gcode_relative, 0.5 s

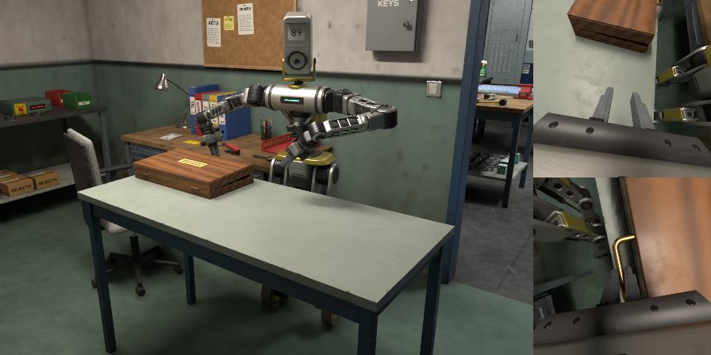R 205 -368 74, 5 37 -93, 99 -15 -1, 10. L 396 115 159, -12 -70 -71, -99 16 0, 30. Base. Camera 2037 950 680, -83 -47 -30, -49 87 -1

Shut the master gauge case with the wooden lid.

T1 G91 G1 X1.4 Y1.5 Z-10.4 A-0.2 B-0.8 C-0.6 S1.8
